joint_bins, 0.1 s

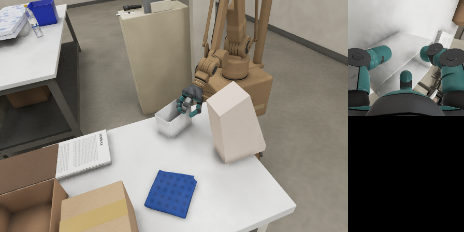R joints 54 19 157 -10 43 50, 306 -425 112, 33 -66 -67, -28 -75 60, 47, tips 0 -35 119, 29 17 118, -29 17 118. Torso joints 55. Camera 1043 -677 737, -74 20 -64, 33 94 -9

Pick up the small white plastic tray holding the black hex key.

128 134 134 128 128 128 87 128 128 128 128 128 127 128 128 127 128
